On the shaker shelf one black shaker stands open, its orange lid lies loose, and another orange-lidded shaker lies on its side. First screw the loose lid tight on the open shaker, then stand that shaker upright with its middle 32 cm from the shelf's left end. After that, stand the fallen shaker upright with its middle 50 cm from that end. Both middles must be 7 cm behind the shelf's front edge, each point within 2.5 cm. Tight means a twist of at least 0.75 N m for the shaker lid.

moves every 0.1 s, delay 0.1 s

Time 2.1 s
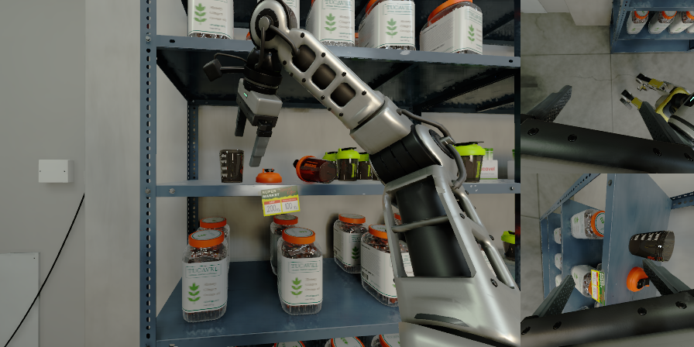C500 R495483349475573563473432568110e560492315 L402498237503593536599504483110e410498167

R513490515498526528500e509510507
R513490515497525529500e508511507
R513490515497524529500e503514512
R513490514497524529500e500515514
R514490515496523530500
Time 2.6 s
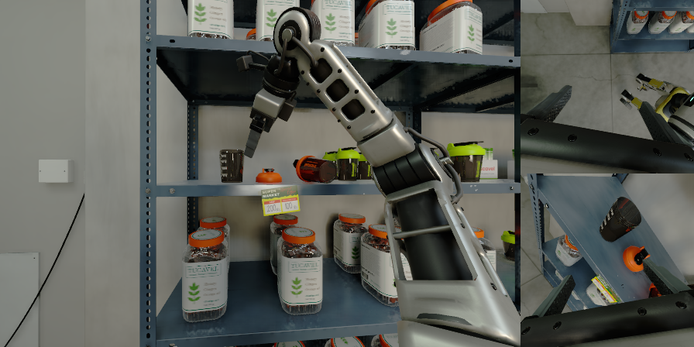C500 R502477357471562573541439568110e564498320 L402498237503593536599504483110e410498167

R514490515495522531500
R514490513494520530500e502509506
R512491513494519528500
R510493512495516524500
R509494509496512520500
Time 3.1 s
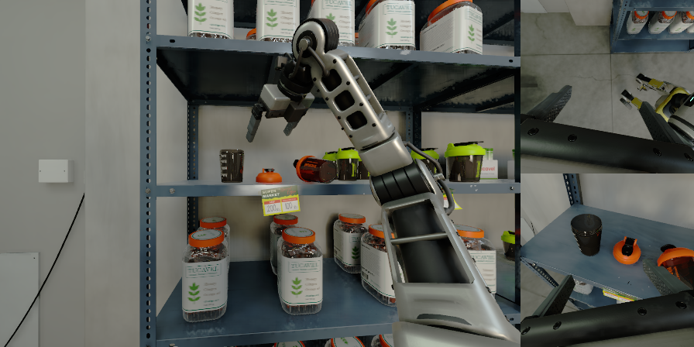C500 R509472364469553579586481547110e565504324 L402498237503593536599504483110e410498167

R507496506497509514500
R503497504498506509500
R501499502499503505500
hold
hold
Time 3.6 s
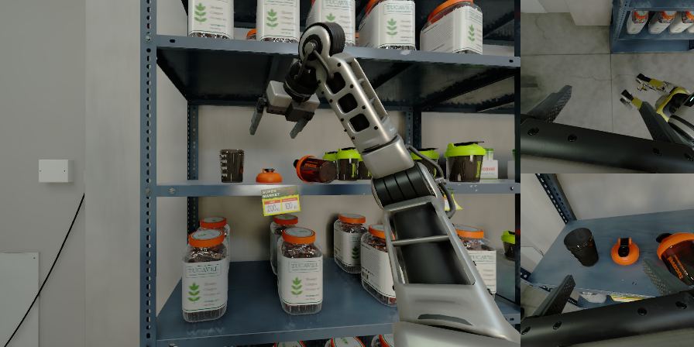C500 R511471366468550581593501536110e566505324 L402498237503593536599504483110e410498167

hold
R500500501
R500504505500501499500
R500509510499504499500
R500516519499507500500
R499522527499510500500
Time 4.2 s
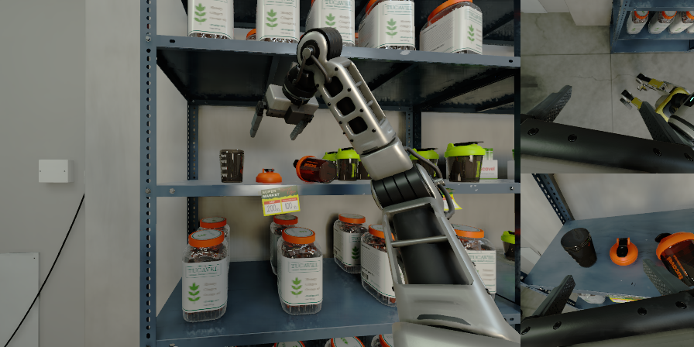C500 R511473369472551582594500533110e566507326 L402498237503593536599504483110e410498167

R500526532498511500500
R500528533498512499500
R500527531499512499500
R500524528499511500500
R500519522499508500500
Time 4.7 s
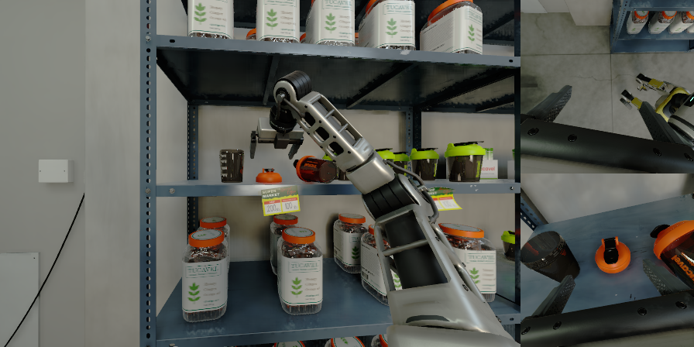C500 R511486384488553584599500514110e565511329 L402498237503593536599504483110e410498167

R500512514499505500500
R500505507
hold
hold
hold
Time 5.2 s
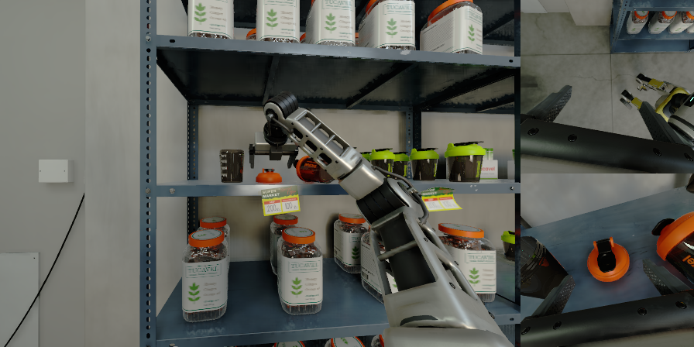C500 R511491391495554584600500506110e563513331 L402498237503593536599504483110e410498167

R500503503
R500506509
R499511517
R498514523
R499515524
R499515523501501500500
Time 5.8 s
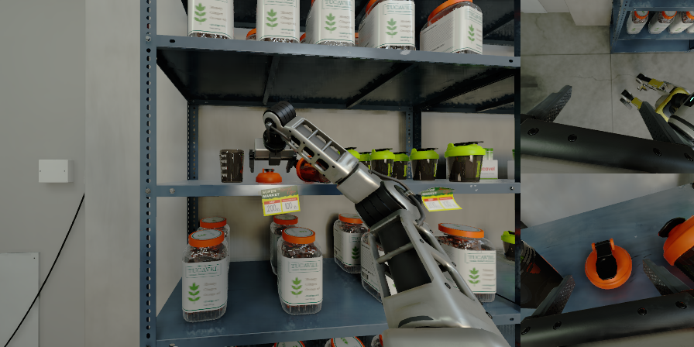C500 R511495398495554584600500506110e563515332 L402498237503593536599504483110e410498167

R499513519
R499509515500500500500
R500505510
R499503506
hold
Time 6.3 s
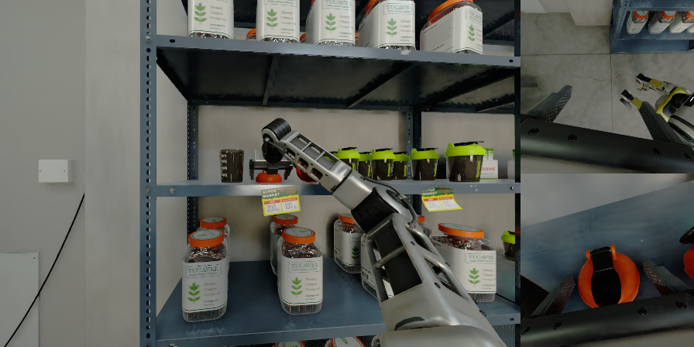C500 R511501407495554584600500506110e562517333 L402498237503593536599504483110e410498167

hold
R500500499500500500460
R500500499500500500460
R500500500500500500460
R500500500500500500490
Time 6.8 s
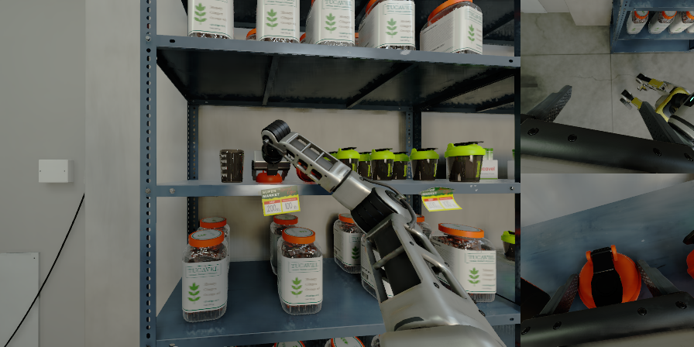C500 R511502407495554584600500506093e562517334 L402498237503593536599504483110e410498167

R500500500500500500490e502497498
R500500500500500500490
hold
hold
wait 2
R500495499500499500500
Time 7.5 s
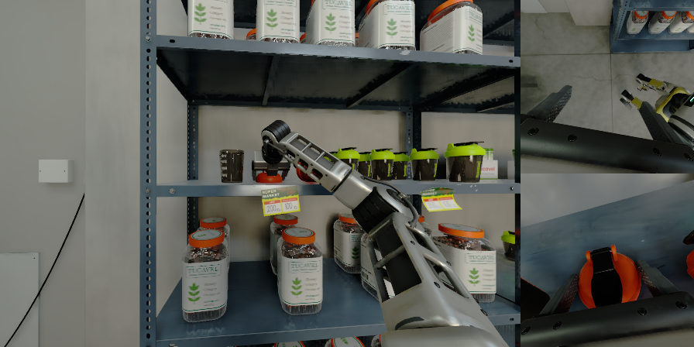C500 R511502407495554584600500506093e562517333 L402498237503593536599504483110e410498167

R501488497500498500500
R501478494500497500500
R501470491500495500500
R501465489500493500500
R502463488501492500500
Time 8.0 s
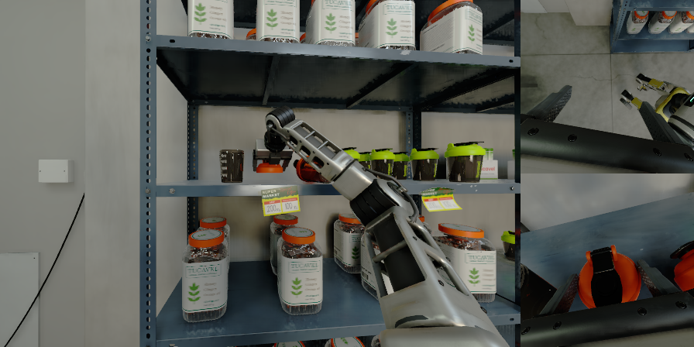C500 R511492405490554584599500512093e561513332 L402498237503593536599504483110e410498167

R502464486501490500500
R502466484500488500500
R502469484500487500500
R501473484500487500500
R501479488500489500500
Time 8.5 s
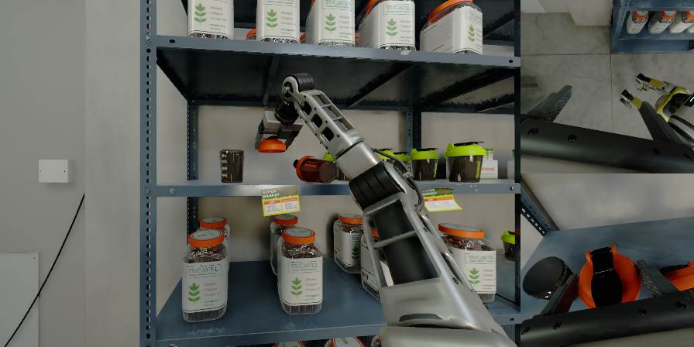C500 R512472396471554579594500534093e557504327 L402498237503593536599504483110e410498167

R501487492500493500500
R500494496
R500498499500499500500
hold
hold
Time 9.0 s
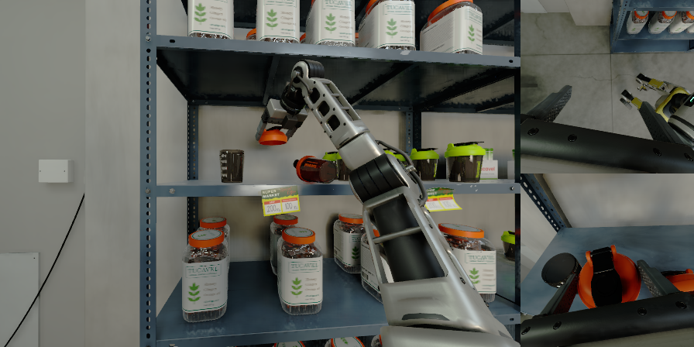C500 R512469394466554577591500541093e557502326 L402498237503593536599504483110e410498167

R494501501500500501500
R487501503500500502500
R476502505499500504500
R467503506498500505500
R461504507498500506500
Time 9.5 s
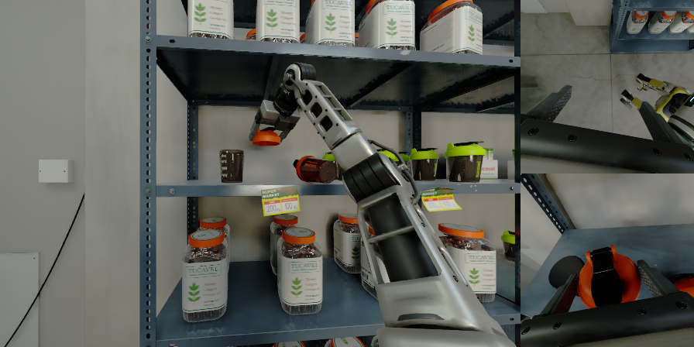C500 R503470396463553576591505541093e552501327 L402498237503593536599504483110e410498167

R459503507499500507500
R461503508499500507500
R464503507499500506500
R472502505499500504500
R482502503499500503500
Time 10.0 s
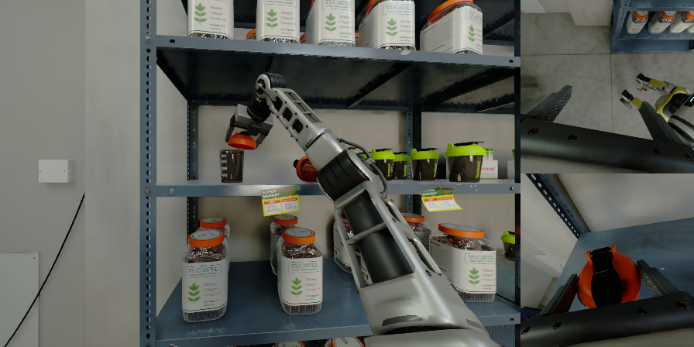C500 R484471399458551575590516540093e541500328 L402498237503593536599504483110e410498167

R489505501e499500500
R492508499e504502501
R491506497
R490503497500500499500
R492502497502500495500
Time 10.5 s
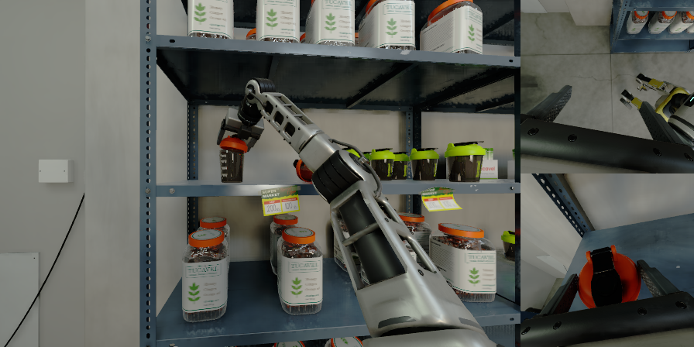C500 R478474399457551575590517540093e539500328 L402498237503593536599504483110e410498167

R496504498503500491500
R497505499503500489500
R498506500503500490500
R499507500502500493500
R501508500
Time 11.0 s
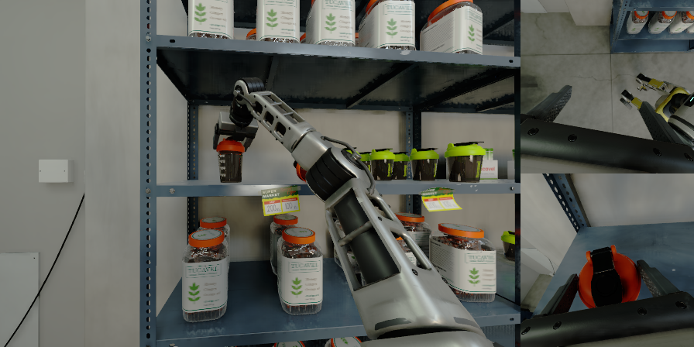C500 R477477398466553577591500541093e537499327 L402498237503593536599504483110e410498167

hold
R501502500
hold
hold
R500501500500500500517 L500500500500488495500
L500500500499474490500
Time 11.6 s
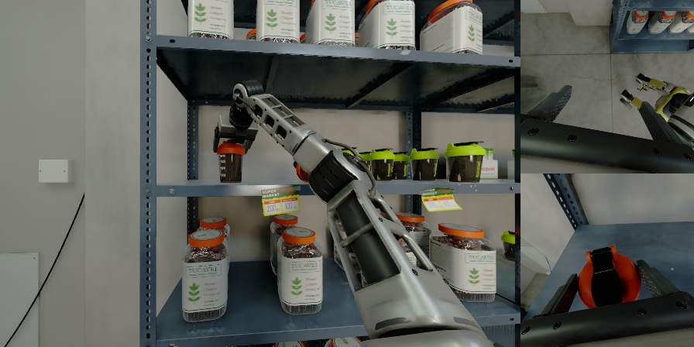C500 R477478398466553577591500540093e538500328 L402498237503593536599504483110e410498167

R500502501502499501500 L500500500499461485500
R500503500504498503500 L500500500499453482500
R501507499507497505500 L501500500499450481500e509493495
R501510498511496506500 L500500500498449480500
R501512499513495507500 L501499500498449480500
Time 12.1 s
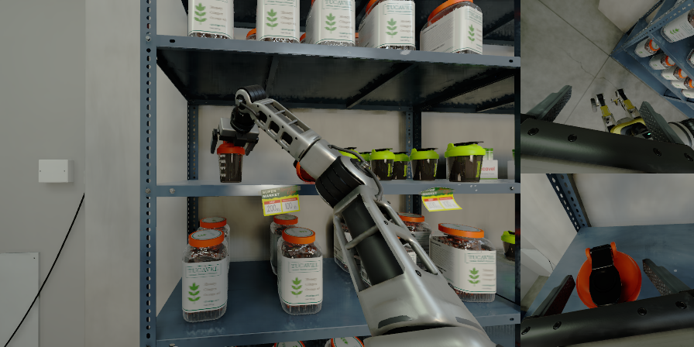C500 R477479398462547579590501543110e544503330 L402498237503593536583478551110e413496165

R500512500514494508500 L500500501499449480500e509492496
R498512502514493508500 L500500500499449481500
R497512503514493508500 L500500499498449481500
R496512505513494508500 L500500500498449480500e503498500
R495511506512495507500 L500500501499450481500e498502501
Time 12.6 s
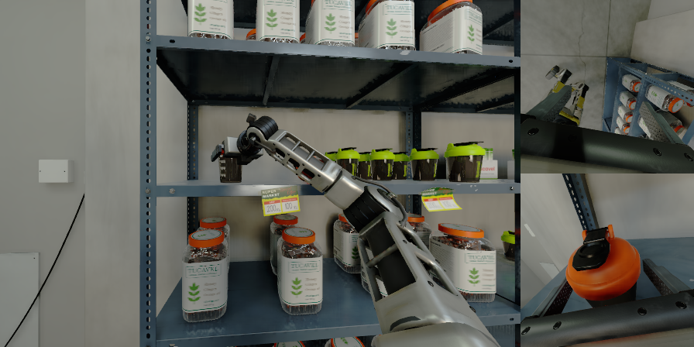C500 R476486399447517583585501553110e561521335 L402498236502593536488465593110e418492163

R496508504509496505500 L499500500499457484500
R498505502506497504500 L500500499499467487500
L500500499499481492500
L500500500
hold
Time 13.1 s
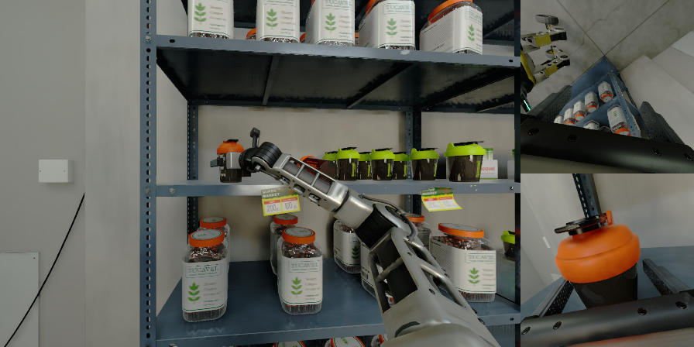C500 R475489400442503582582500558110e565526336 L402498236503593536431476568110e418492163

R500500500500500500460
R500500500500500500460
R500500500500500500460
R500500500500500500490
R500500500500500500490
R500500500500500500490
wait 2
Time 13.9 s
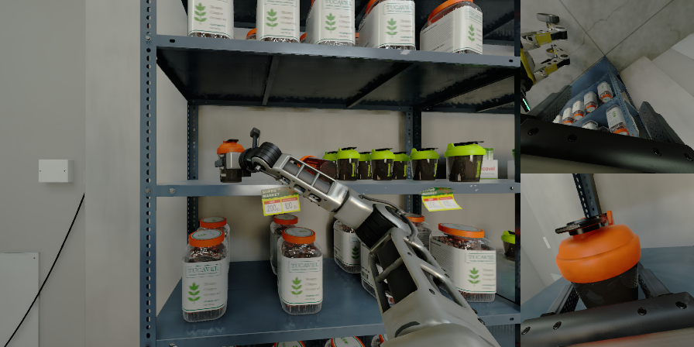C500 R475489400442503582582500558079e565526336 L402498237503593536431476569110e418491164

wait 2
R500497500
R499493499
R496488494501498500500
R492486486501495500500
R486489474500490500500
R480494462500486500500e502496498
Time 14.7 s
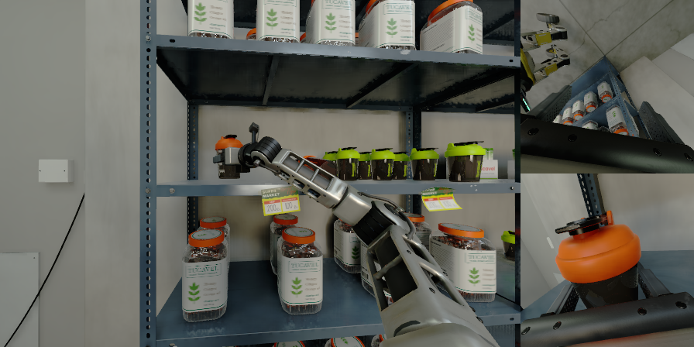C500 R473485396438503579579500562080e563524335 L402498237503593536431476569110e418491163

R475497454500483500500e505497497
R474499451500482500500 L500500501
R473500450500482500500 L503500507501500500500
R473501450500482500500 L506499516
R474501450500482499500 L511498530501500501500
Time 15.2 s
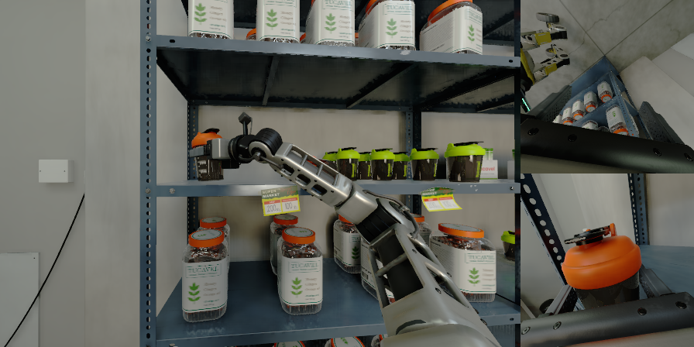C500 R461484374419503559559500581082e564523335 L402498238503593536431475569110e418491164

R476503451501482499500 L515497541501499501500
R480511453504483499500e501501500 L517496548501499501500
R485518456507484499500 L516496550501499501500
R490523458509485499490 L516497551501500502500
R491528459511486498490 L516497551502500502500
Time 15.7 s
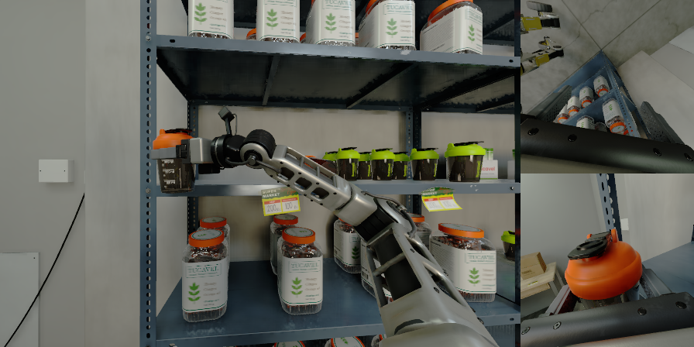C500 R449489346404502529529492596082e564525335 L411496261500593537431473567110e422484184

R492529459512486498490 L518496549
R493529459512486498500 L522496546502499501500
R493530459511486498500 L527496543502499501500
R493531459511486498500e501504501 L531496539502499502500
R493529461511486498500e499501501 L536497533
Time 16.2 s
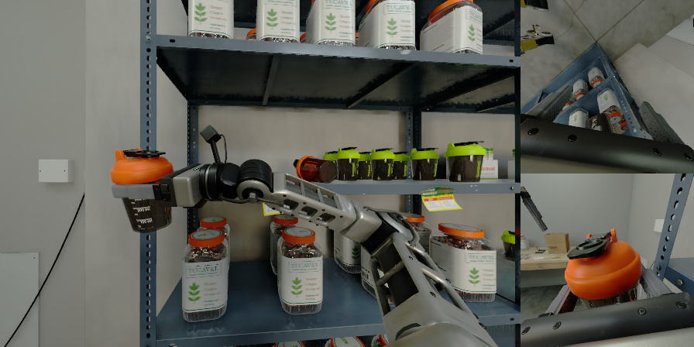C500 R445503327400501507506473596082e566529336 L421494284498592539431470566110e429482202

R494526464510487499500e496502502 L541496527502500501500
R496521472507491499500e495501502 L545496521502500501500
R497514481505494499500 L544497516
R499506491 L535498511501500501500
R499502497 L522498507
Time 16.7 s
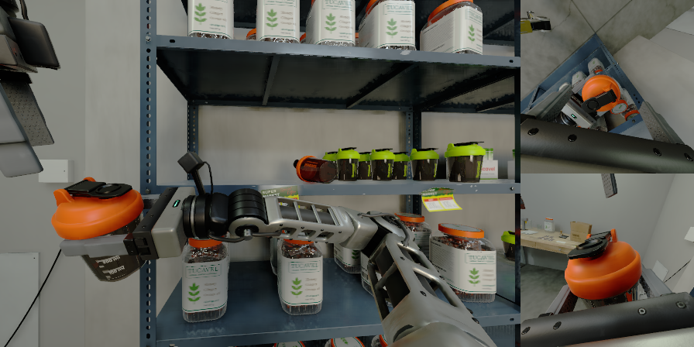C500 R442516311401504488487459590082e564530337 L443493297496591541431467565110e442481214

L510499504
hold
L500500500
hold
R500499502
R502495507499502500500
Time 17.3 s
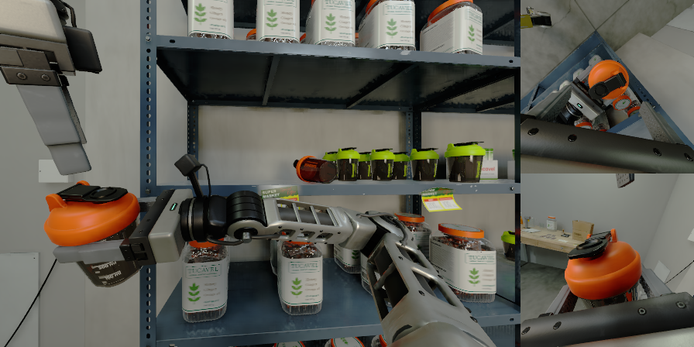C500 R442516310401505487486458590082e564530337 L449492300495591542432466565110e445481216

R503489515496504501500
R506480526493507502500
R508474536490510502500
R510469542489513502500
R511465543489513502500
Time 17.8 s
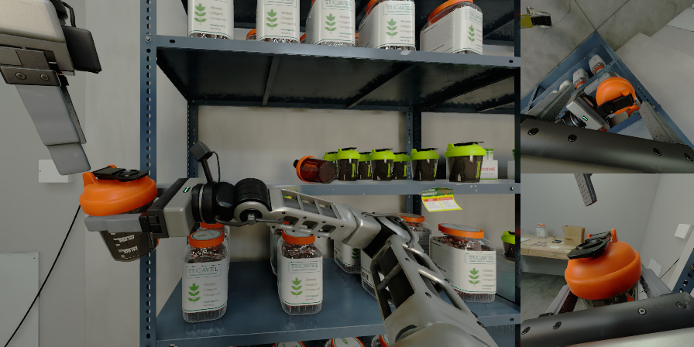C500 R445507323400502499498469595082e567530336 L449492299495591542432466565110e445481215

R512463540489513502500
R513461538488513502500e500489497
R514459536489513502500e498484496
R516459535490512502500
R517465537491512502500
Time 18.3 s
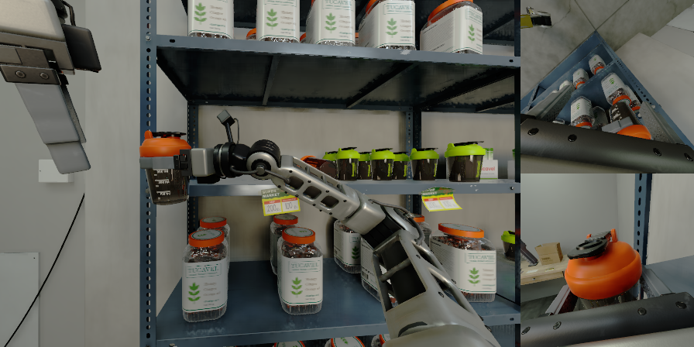C500 R452487343402500522522489597082e566524334 L449492299495591542432466565110e445481216

R518473541492513502500
R519485545495513501500
R521495549498513501500
R522502553499513501500
R522504552500512500500
